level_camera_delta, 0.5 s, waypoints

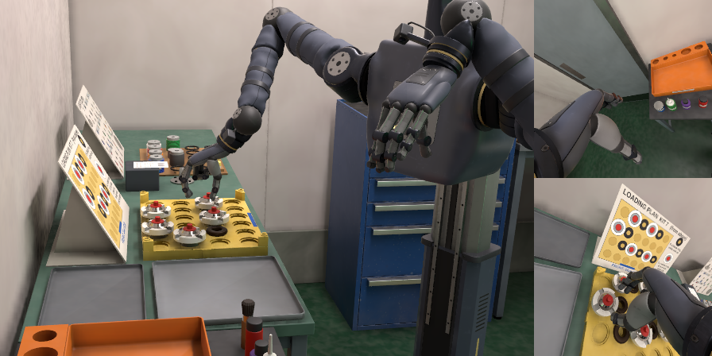R -149 538 1681, -3 100 -5, -98 -2 19, 46, tips 15 17 125, 24 77 126, 6 78 126, -10 41 64, -22 39 57. L 209 251 1000, 0 100 0, 76 0 65, 96, tips 15 12 123, 21 -106 124, 4 -106 125, -13 -107 122, -28 -104 102. Base. Camera 1524, 1 28 96, 100 -3 0

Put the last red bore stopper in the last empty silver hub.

R510486498500500500529t500485500i500514500m500514500r500500501l501500502 L500500500 B500500500
